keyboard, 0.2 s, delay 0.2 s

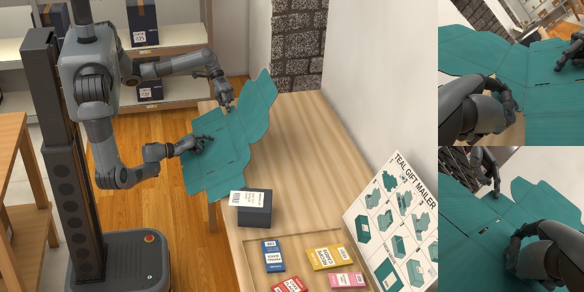R -102 1244 1735, 71 68 18, 65 -73 23, 0, tips 35 77 95, 30 110 120, 6 40 65, -13 38 59. L -8 1157 1936, 15 94 -31, -43 34 83, 0, tips 35 -77 94, 30 -110 121, 6 -40 65, -13 -37 59. Base. Camera 2021, -2 57 82, 100 3 0

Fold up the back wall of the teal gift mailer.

L> d19 f13 s9 k1 e1
